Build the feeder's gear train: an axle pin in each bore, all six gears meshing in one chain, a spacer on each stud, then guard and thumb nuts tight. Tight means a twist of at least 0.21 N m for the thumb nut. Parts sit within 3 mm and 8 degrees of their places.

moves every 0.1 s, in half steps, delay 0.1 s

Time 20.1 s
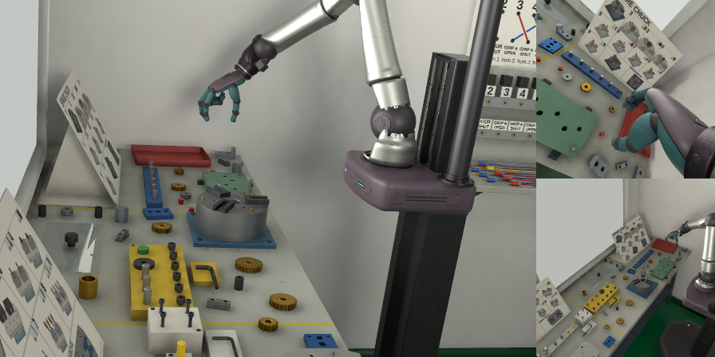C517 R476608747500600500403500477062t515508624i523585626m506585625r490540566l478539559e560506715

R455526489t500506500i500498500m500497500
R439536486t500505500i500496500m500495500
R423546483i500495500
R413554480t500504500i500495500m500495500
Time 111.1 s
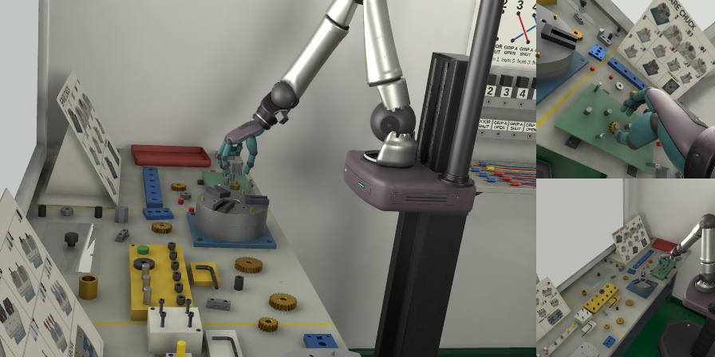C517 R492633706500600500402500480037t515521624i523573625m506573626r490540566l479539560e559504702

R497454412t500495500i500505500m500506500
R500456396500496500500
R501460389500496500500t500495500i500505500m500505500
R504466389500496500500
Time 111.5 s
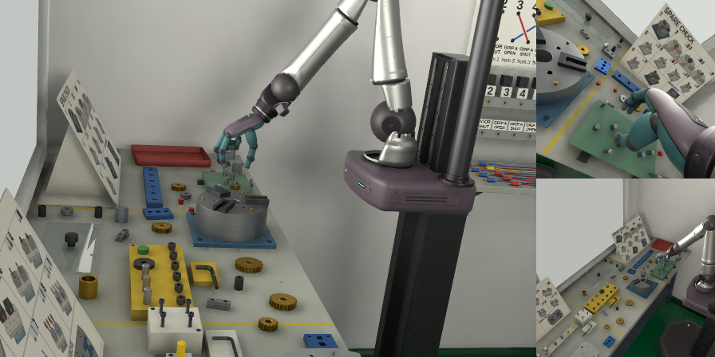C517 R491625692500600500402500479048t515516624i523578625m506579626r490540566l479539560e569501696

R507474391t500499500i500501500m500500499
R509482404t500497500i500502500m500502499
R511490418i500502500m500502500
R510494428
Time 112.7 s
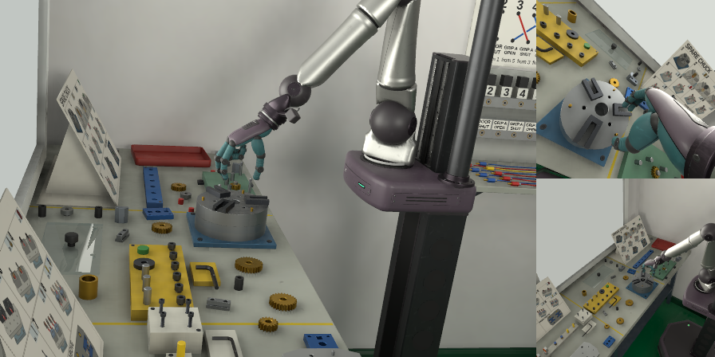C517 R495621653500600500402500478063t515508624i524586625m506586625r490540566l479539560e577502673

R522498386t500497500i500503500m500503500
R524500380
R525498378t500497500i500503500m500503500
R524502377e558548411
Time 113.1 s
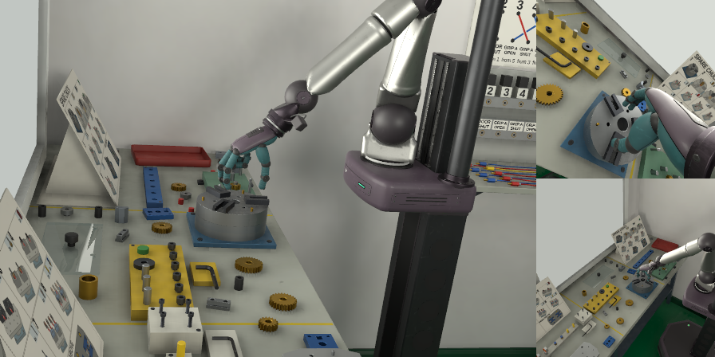C517 R498621635500600500402500478068t515505624i524589625m506589625r490540566l479539560e585507657

R523508379t500498500i500502500m500502500e552552416
R522524383e540558417
R519540389t500498500i500501500m500501500e532566415
R520556397t500499500m500501500e521570418
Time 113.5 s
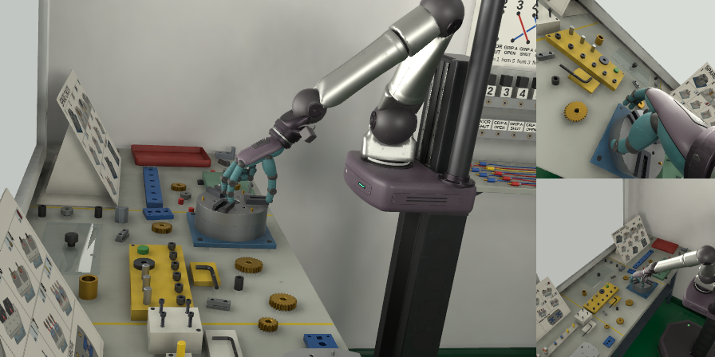C517 R501622615500600500403500478073t515503624i524591626m506591625r490540566l479539560e594515642

R518566409e514572423
R515572429e504564436
R511570452e495554449
R507562472
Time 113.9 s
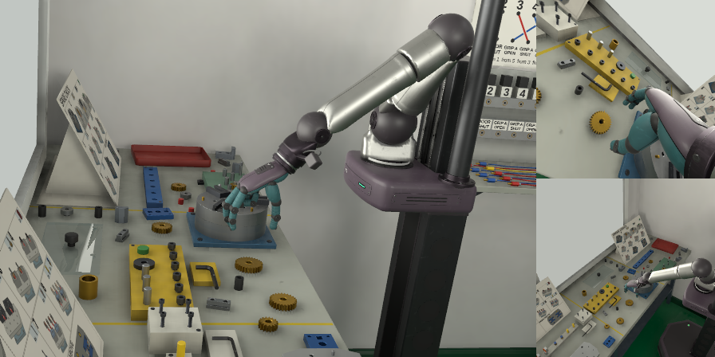C517 R504632599500600501403500478074t515502624i524591626m506592625r490540566l479539560e597526629

R506548484
R504530493
hold
hold
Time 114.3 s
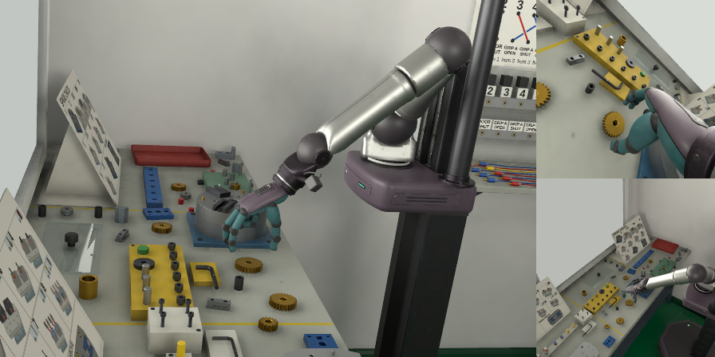C517 R504641595500600500403500478074t515502624i524591626m506592625r490540566l479539560e595532624

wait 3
R500500503
R501500506
hold
hold
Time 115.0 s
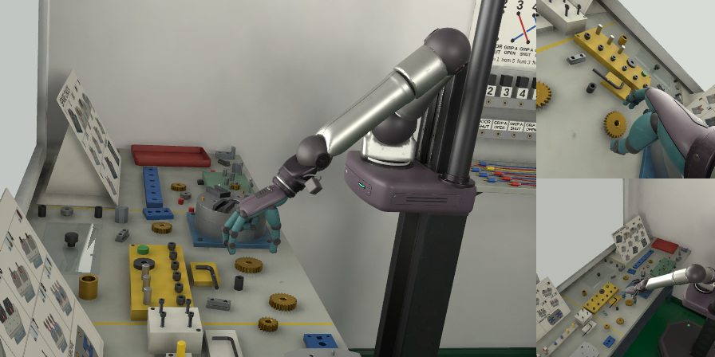C517 R504642595500600500403500478074t515502624i524591626m506592625r490540566l479539560e594532624

R500498503
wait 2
R500502503
R500508503t500501500
R500514503t500506500i500498500m500497500r500500499l500500499
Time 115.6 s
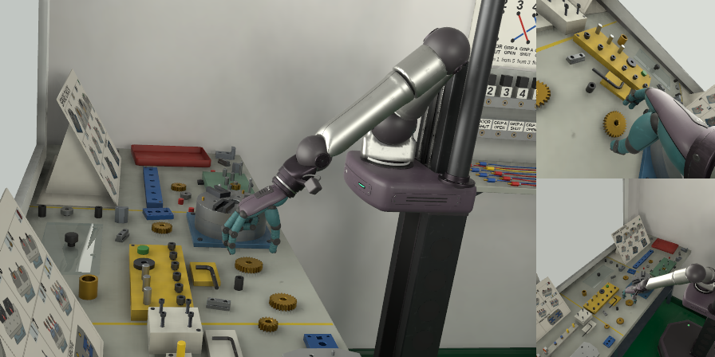C517 R504642595500600500403500478074t515502624i524591626m506592625r490540566l479539560e594532624

R500518503t500503500i500497500r500500501l501500500
R500522503t500505500i500498500r499500500l500500499
R500522503t500499500i500499500r500500501l500500501
R500522503
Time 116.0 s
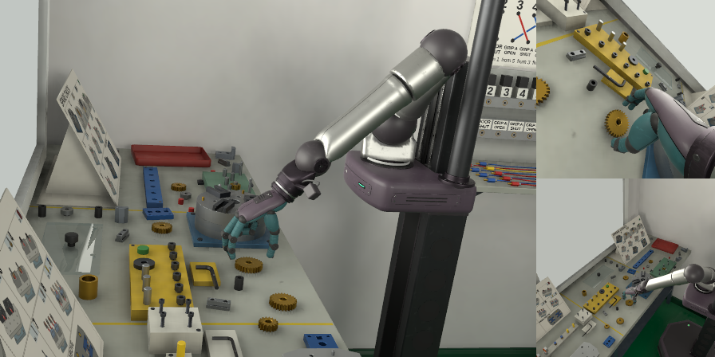C517 R504645595500600500403500478067t515507624i524589625m506589625r490540566l479539559e592533623

R500522503
R500520503
R500516503
R502510501
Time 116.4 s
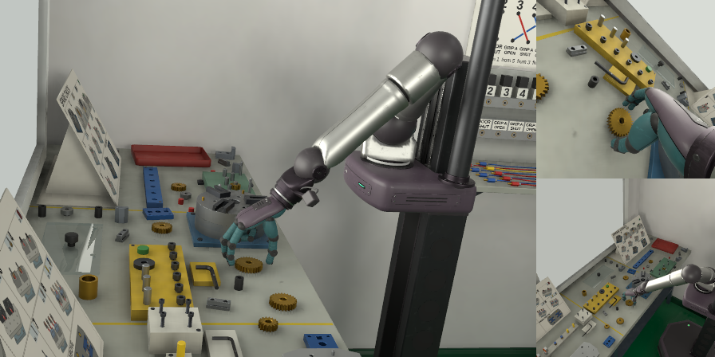C517 R504649595500600500403500478069t515505624i524589625m506589625r490540566l479539560e590534622

hold
hold
Rt500505500i500495500m500495500
hold
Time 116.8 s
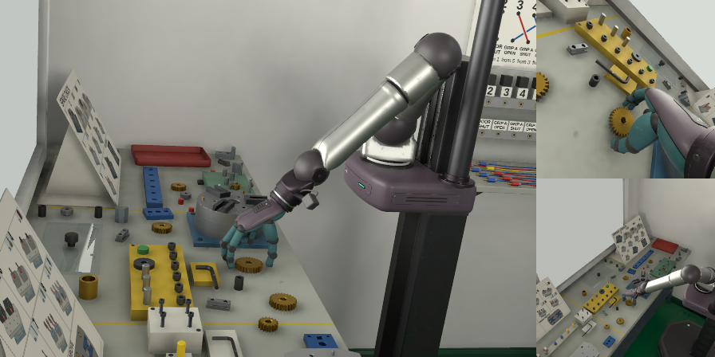C517 R504650595500600500403500478069t515505624i524589625m506589625r490540566l479539560e590535622

Rt500505500m500495500
Rt500505500i500495500m500495500
Rt500505500i500495500m500495500
Ri500495500m500501500
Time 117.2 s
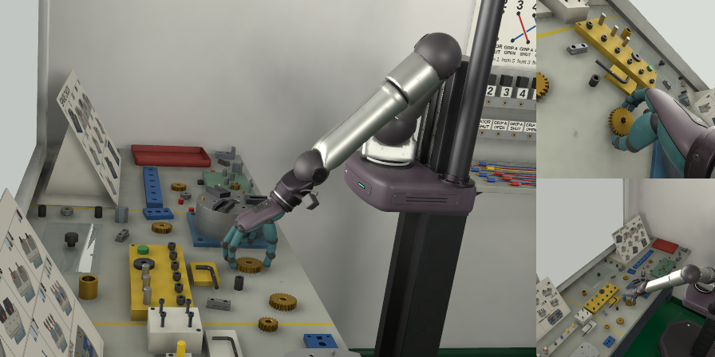C517 R504650595500600500403500478057t515511624i524583626m506583625r490540566l479539560e589535622

Rt500502500i500499500m500499500
Rt500508499i500497499m500496499r500500498l500500498
Rt501513499i499495500m500493499r500500497
Rt501515499i499493500m500493499l501500497
R500498503t501515499i499492500m500492499r500500497l501501497
Rr500500497
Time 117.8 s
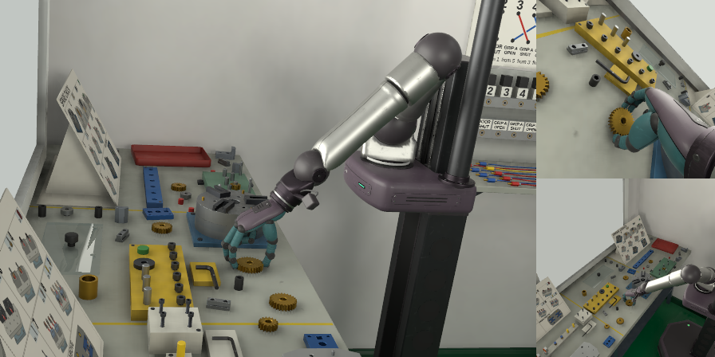C517 R504650595500600500403500478053t515513624i524582626m506582625r490540564l479539558e590535622

Rr500500497l500500498
R500496503t500515498i499492499r500500497l500500498
R500494503
R500488503r500500497l500501498
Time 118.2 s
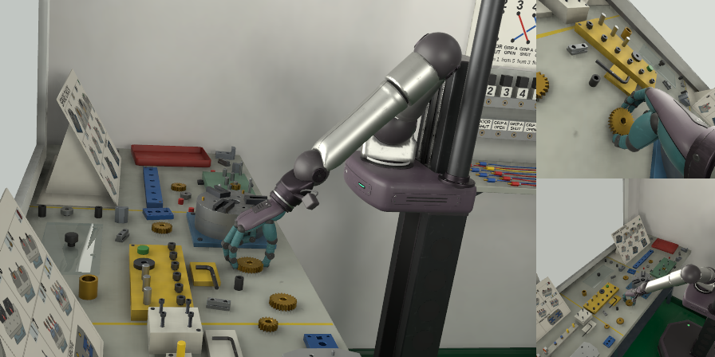C517 R504650595500600500403500478053t515513625i524581626m506582625r490540560l479540555e589535622

R500480503
R502474501m500492498r500501498l500501498
R502472501
R502474501
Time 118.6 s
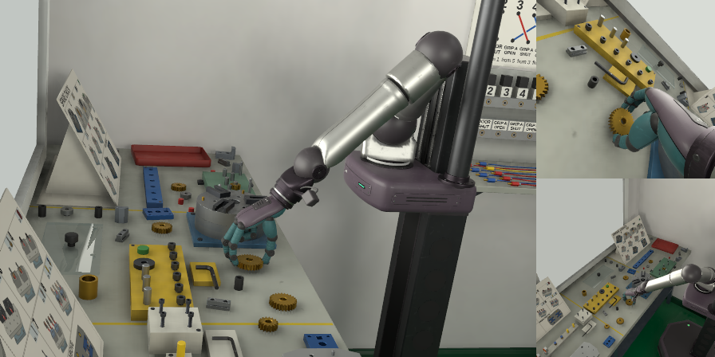C517 R504648596500600500403500478053t515513625i524580625m506582625r490540558l479541553e590534623

R500478503t501515498r499501499l500501499
R500482503
hold
Rr500501499
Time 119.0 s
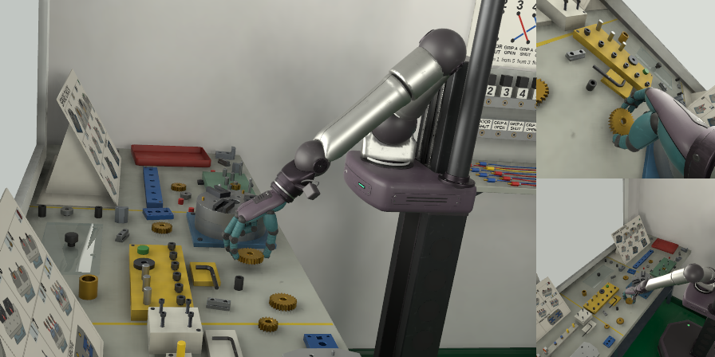C517 R504644595500600500403500478053t515513625i524580625m506582625r490542557l478542551e592532624

hold
hold
R500490503
R502480504
R502466504
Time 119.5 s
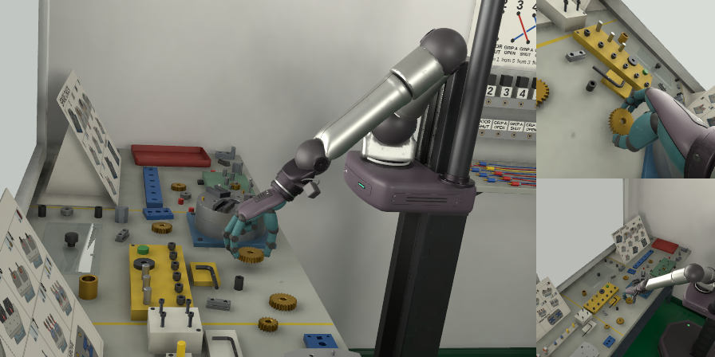C517 R504644595500600500403500478053t515513625i524580625m506582625r490542556l478542551e592532624

R502454507
R502440510
R502434517t500509498i500493499m500493499
R499428533500504500500t500507499m500493500
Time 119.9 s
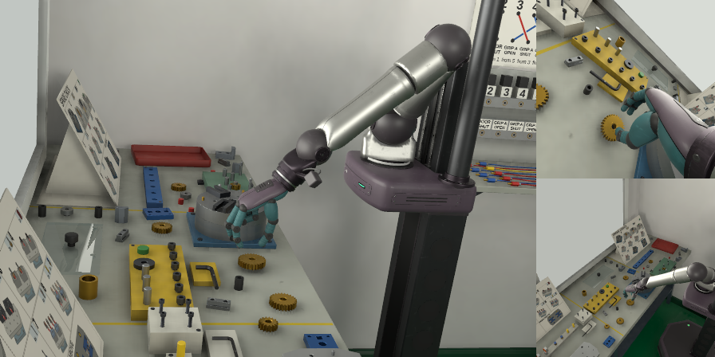C517 R504637596500600500403500478032t516527623i523574625m506574624r490542556l478542551e595529626

R495428553500506500500t499497502i501497501m500498502r500498510l501497508
R493432572500510500500t499496502i501499501m501499502
R491438583500512500500t499497502i500498501m501498501e519466539
R489454592500514500500t500502501i500496500m500495500
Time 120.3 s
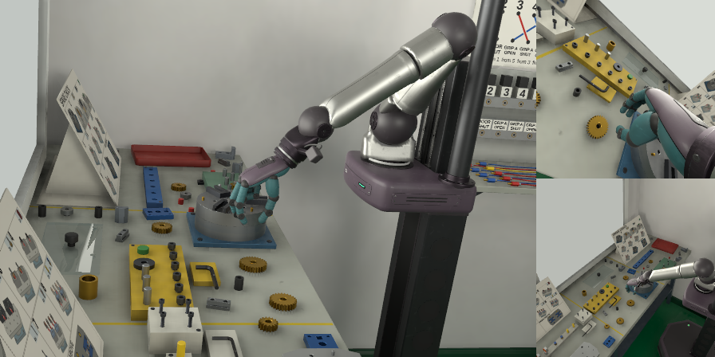C517 R503626603500600500402500480027t515528624i524569625m506570625r490540563l479539557e599523633

R488468599500514500500t500503500i500495500m500495500l500500501
R486482602500514500500t500504500i500495500m500495500
R485492607500514500500t500504500i500495500m500495500
R485496607501514498500i500495500m500495500
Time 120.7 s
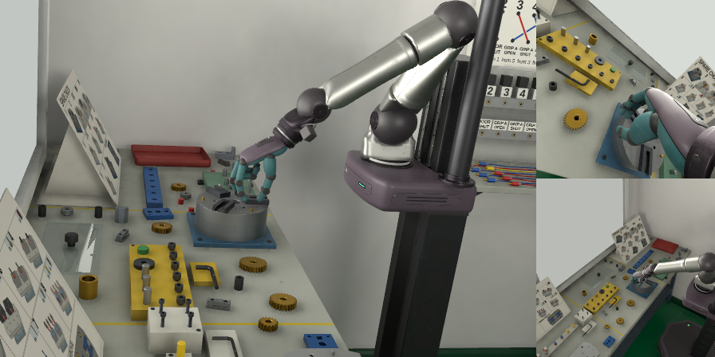C517 R501620618500600500401500488019t515530624i524564625m506564625r490540566l479539560e599517639

R485498607501514498500t500504500i500495500m500495500
R483500605500514500500t500504500i500495500m500495500
R483500605500514500500t499504500i500495500m500495500
R483500605502514501500t499504500i500495500m500495500
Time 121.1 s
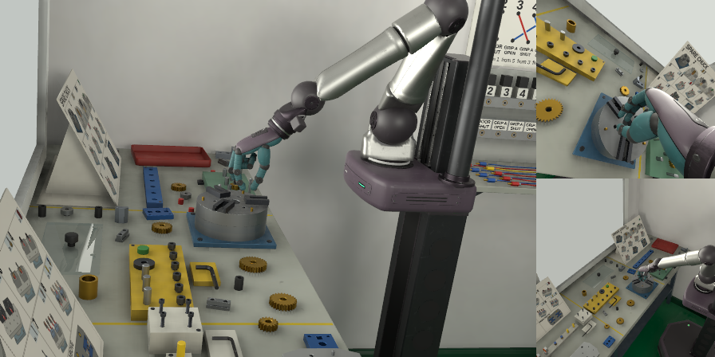C517 R499619634500600500400500496009t516534624i524558625m506558625r490540566l479539560e594512646

R485500607502514501500t500505500i500495500m500495500
R485500607500516500500t500505500i500495500m500495500
R483500605500516500500t500505500
R485502607500514500500t500504499i499497499m500498499
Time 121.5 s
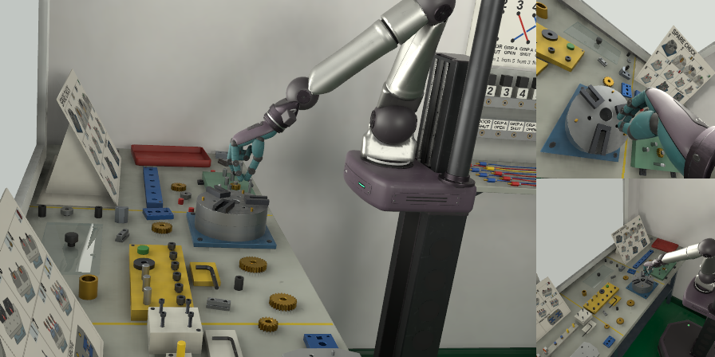C517 R496619651500600500400500504000t515540625i524553626m506552625r490540566l479539560e588508653

R483502605502514501500t501510497i498494498m499495498r500500498l500500498
R485504607500514500500t501514494i498493497m499493496r500500497l500500497
R484506604500512500500t502514494i498493497m499493496l501500497
R486514592500510500500r500500497l501500497
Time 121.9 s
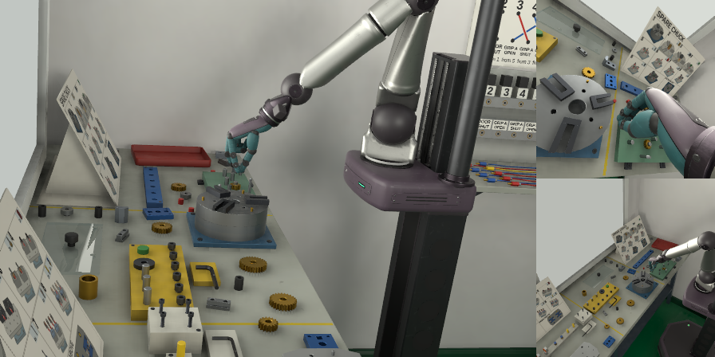C517 R493620668500600500401500512000t515543624i523550625m506550625r490541564l479539558e581505662

R489518579m500494497r500500497
R491522568l500500498
R493524562r500500497l500500498
R494524557m499494497l500500498
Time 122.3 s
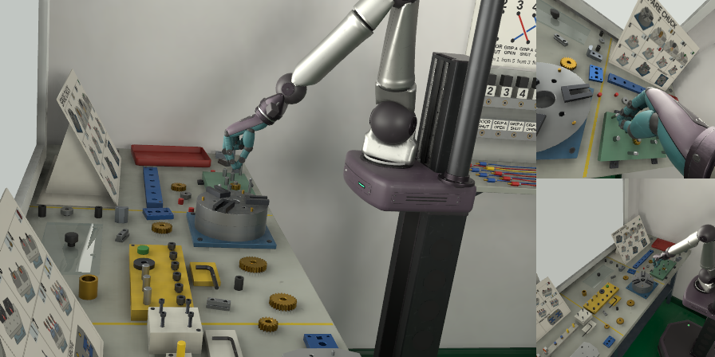C517 R491623681500600500401500516000t515543623i523550625m507550625r490540561l479539555e573502672

R493524556r500501497l500501498
R494524555r500501497l500501498
R493530559
R493534559r500501498l500501499
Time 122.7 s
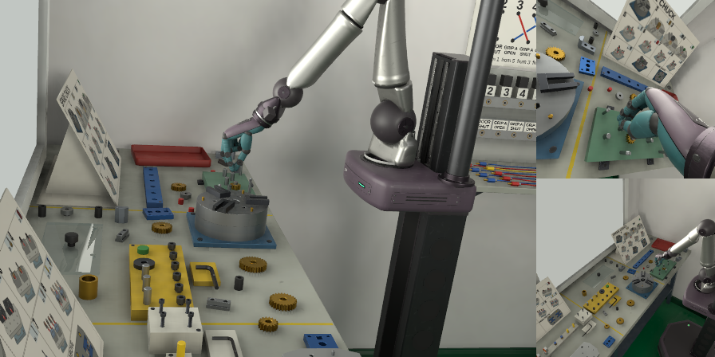C517 R490628691500600500401500516000t515543623i523550625m506550625r490541557l479540552e564502686

R493538549l500501499
R496540536r500501499
R499536520r499501499l500501499
R501530508
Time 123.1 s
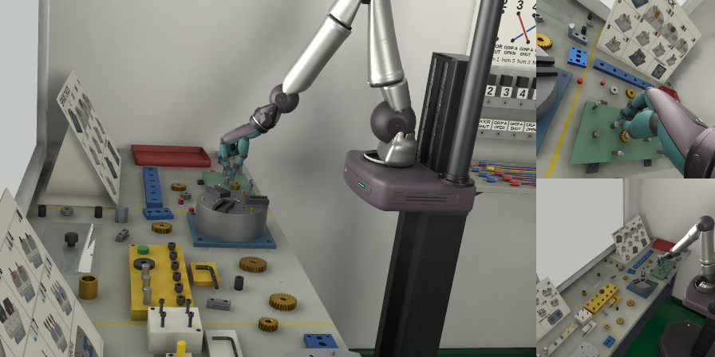C517 R488633698500600500401500516000t515543623i523550625m506550625r490542556l479541551e558504693

hold
R502508501r500501500
hold
hold
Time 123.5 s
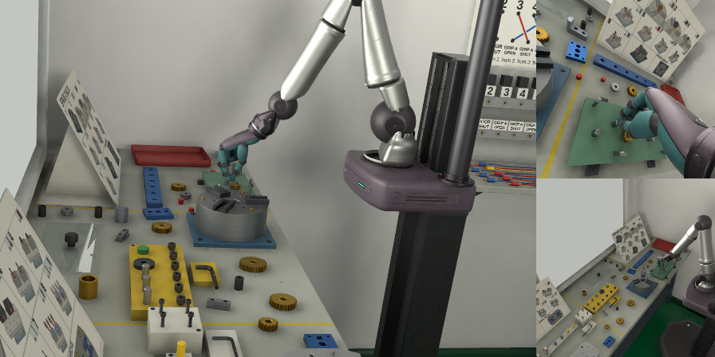C517 R488637699500600500401500516000t515543623i523550625m506550625r490543556l478542550e554506695

R501488498
R502474491t501510496i499495498m500496498r500500501l500500501
R502458478t500500499i500503500m500504500r500499502l501497503
R505448465500498500500t500494500i501509501m500507500r500496506l501498505
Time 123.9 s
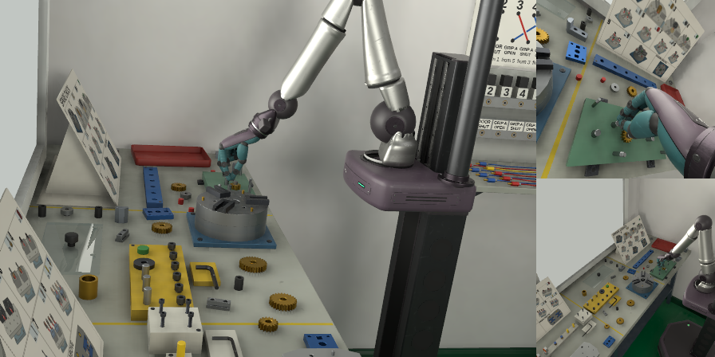C517 R488636699500600500401500516000t515543623i523550625m506550625r490543556l478542551e555505695

R508448452500494500500t500482501i502516500m500516500r500498505l501498507
R510454441500492500500t500483501i500514500r500499504
R512460435500490500500t500494501i500504500m500506501r500500502
R512466429500490500500t500490500i499511500m500511501r500500502l500500502
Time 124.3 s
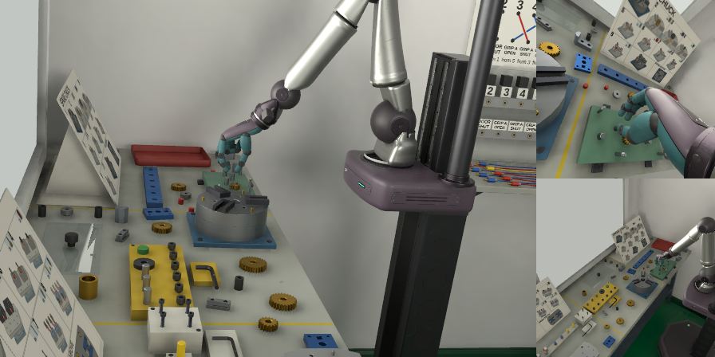C517 R489628692500600500401500514018t515530624i525564625m506563625r490540562l479539557e564502687

R512468429500490500500t500491500m500510500r500500502
R513470428500490500500t500494500i500506500m500506500r500500502
R516476417500490500500t500493500i500506500m500506500r500500502
R519484402500486500500t500499500i500501500m500501500
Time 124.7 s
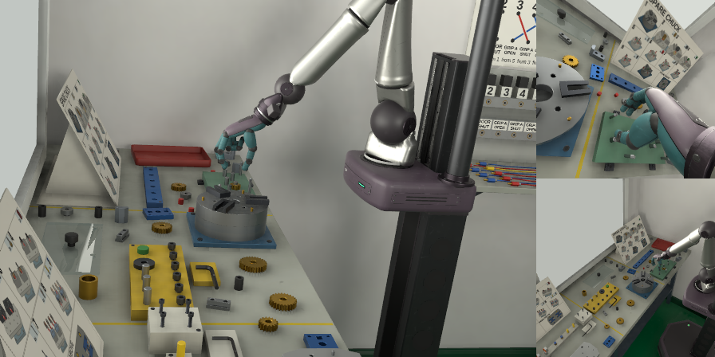C517 R491623681500600500400500509037t515521624i524573625m506573625r490540564l479539559e572501677

R522490386500484500500t500493500i500507500m500507500
R524494377499482502500t500499500i500502500m500502500
R526496374499482502500t500492500i500507500m500507500
R528498372499482502500t500499500i500501500m500501500
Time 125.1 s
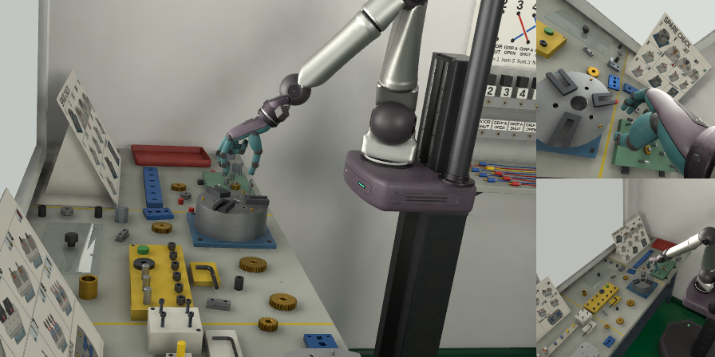C517 R494621664500600501400500501047t515516624i524578626m507578625r490540566l479539559e580503666

R526498374500482500500t500492500i500507500m500507500
R526498374498482499500t500499500i500501500m500501500
R525498375498482499500t500492500i500507500m500507500
R527500377498482499500t500499500i500501500m500501500
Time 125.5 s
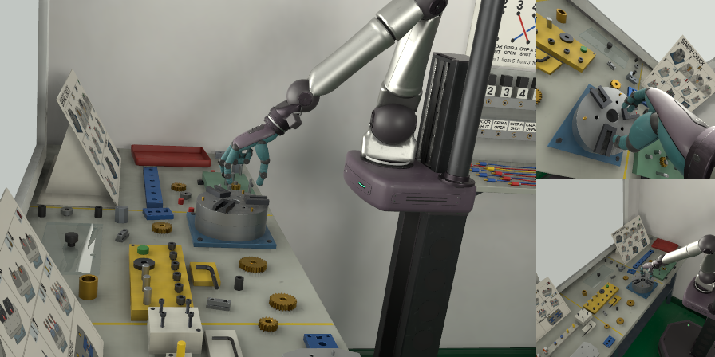C517 R498620640500600501401500490057t515511624i524583626m507583625r490540566l479539559e589508653

R527502377500484500500t500493500i500507500m500507500
R528504375500484500500t500498500i500501500m500501500
R525518378500486500500t500494500i500506500m500506500
R526538384t500498500i500501500m500501500
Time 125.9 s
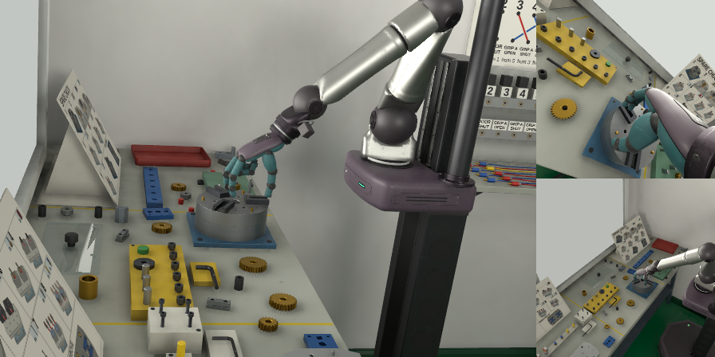C517 R502621620500600501402500481067t515506625i524588626m507588625r490540566l479539559e595514644

R523558394t500497500i500504500m500504500
R521570406
R517576426
R512578448
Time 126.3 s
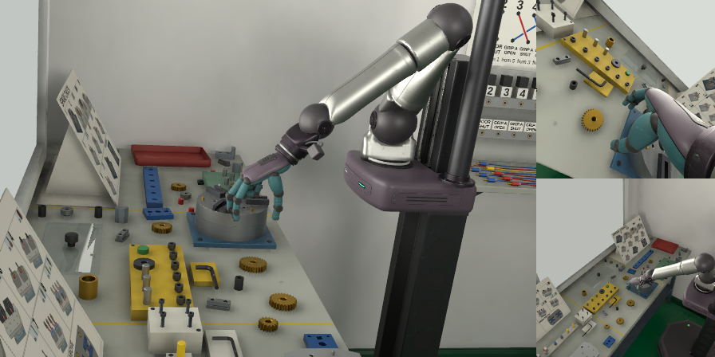C517 R505629604500600501403500478073t515503625i524591626m507591625r490540566l479539559e597521634

R507570469
R504556483
R504538493
hold
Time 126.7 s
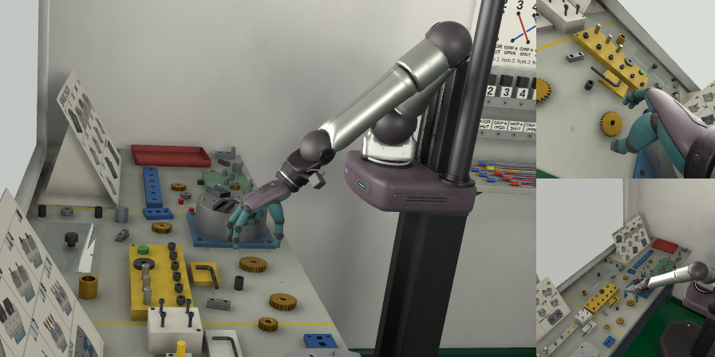C517 R506640597500600501403500478074t515503625i524592626m507592625r490540566l479539559e595529626

hold
hold
hold
R500504503t500501500m500499500
R500508503t500505500i499498500m500497500r500500499l500500499
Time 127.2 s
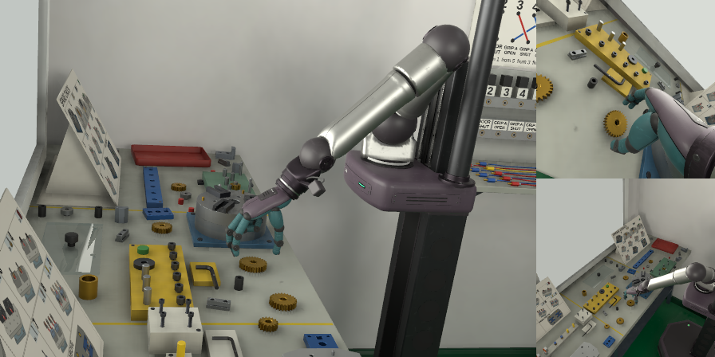C517 R506643597500600501403500478074t515503625i524592626m507592625r490540566l479539559e594530625

R500516503t500502500i500497500r500500501l500500501
R500520503t500504500i500499500r501500500l501500500
R500524503t500499500i500498500r500500501l500500501
R500526503t500504500i500499500m500498500r500500499l500500499
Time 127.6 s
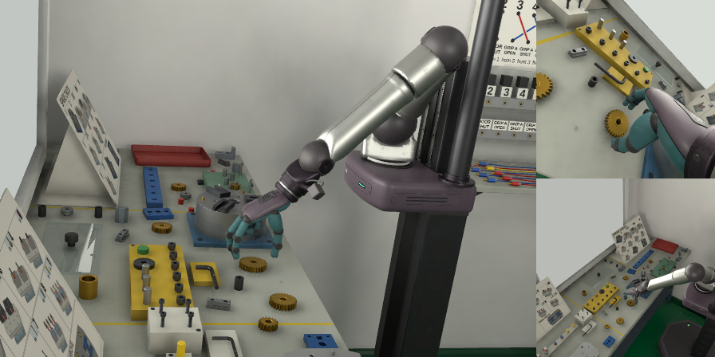C517 R506645597500600501403500478069t515506625i524590626m507589625r490540566l479539560e593531624

R502524501t500499500m500499500r499500500l499500500
R502520501l501500500
R500514503m500501500r500500501l500500501
R500510503
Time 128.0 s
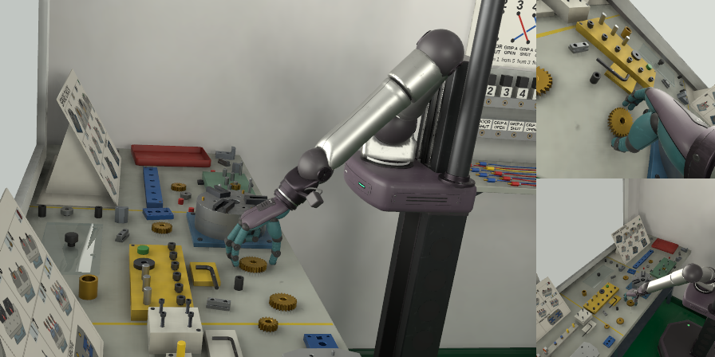C517 R506649597500600501403500478067t515506625i524589626m507588625r490540566l478539559e591533623

R500508503
hold
Rl500500499
hold
